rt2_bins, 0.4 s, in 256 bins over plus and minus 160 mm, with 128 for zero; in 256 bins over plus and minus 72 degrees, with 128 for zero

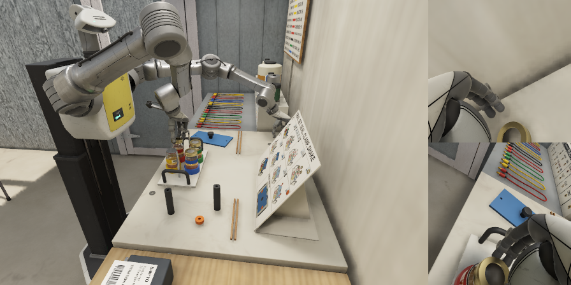R 345 40 123, -5 -16 -99, 24 96 -16, 43, tips 14 21 134, 26 81 135, 7 80 135, -11 47 60. L 851 278 44, 0 0 -100, -98 -17 0, 69, tips 12 -8 134, 25 -93 136, 7 -94 136, -11 -43 71. Base. Camera 650 -869 583, -13 88 -46, 99 13 -2

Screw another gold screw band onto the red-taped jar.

0 128 127 123 142 124 128 184 128 128 128 128 128 128 128 128 128 128 128 128 128 128 128 128 128 128 85 128 128 128 128 128 128 128 128 128 128 128 128 128 128 128
